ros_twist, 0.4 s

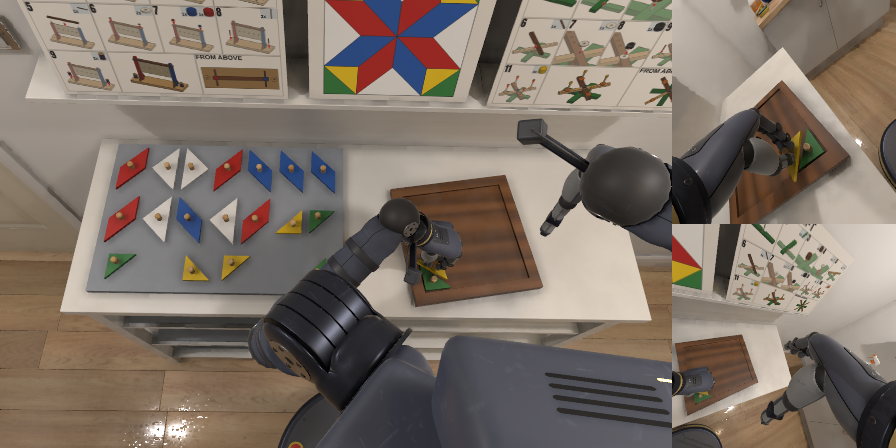R 433 86 465, 0 0 -100, 100 0 0, 96, tips 15 -12 123, 21 106 124, 4 106 125, -13 107 122, -28 104 102. L 404 192 76, 0 0 -100, -67 74 0, 6, tips 15 -35 125, 24 -54 126, 7 -58 126, -10 -41 63, -21 -40 57. Base. Camera -24 141 1057, 33 25 -91, 65 -76 3

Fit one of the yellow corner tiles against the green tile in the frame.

right_twist: {linear: {x: 0.000, y: 0.000, z: 0.000}, angular: {x: 0.00, y: 0.00, z: 0.00}}
right_gripper: {position: 0.096}
right_thumb: {thumb_x: 0.000, thumb_y: 0.000, thumb_z: 0.000}
right_index: {index_x: 0.000, index_y: 0.000, index_z: 0.000}
right_middle: {middle_x: 0.000, middle_y: 0.000, middle_z: 0.000}
right_ring: {ring_x: 0.000, ring_y: 0.000, ring_z: 0.000}
right_little: {little_x: 0.000, little_y: 0.000, little_z: 0.000}
left_twist: {linear: {x: 0.020, y: -0.026, z: -0.036}, angular: {x: 0.01, y: 0.01, z: 0.02}}
left_gripper: {position: 0.000}
left_thumb: {thumb_x: 0.000, thumb_y: 0.000, thumb_z: 0.000}
left_index: {index_x: 0.000, index_y: 0.000, index_z: 0.000}
left_middle: {middle_x: 0.000, middle_y: 0.000, middle_z: 0.000}
left_ring: {ring_x: 0.000, ring_y: 0.000, ring_z: 0.000}
left_little: {little_x: 0.000, little_y: 0.000, little_z: 0.000}
cmd_vel: {linear: {x: 0.000, y: 0.000}, angular: {z: 0.000}}
